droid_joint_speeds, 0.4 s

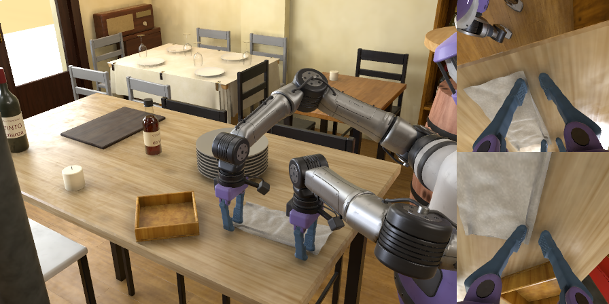R joints -62 147 56 83 116 -78 85, 560 -240 24, 0 0 -100, 71 71 0, 24. L joints 108 -4 -100 83 -70 82 -142, 415 -96 20, -1 0 -100, 71 70 0, 24. Torso joints 282. Camera 738 739 711, -16 -88 -44, -98 19 -3

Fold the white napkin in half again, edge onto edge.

[0.13, -0.10, 0.09, 0.21, -0.01, -0.12, -0.61, 0.76, 0.12, 0.17, 0.10, 0.33, -0.06, -0.10, 0.15, 0.76, 0.000]
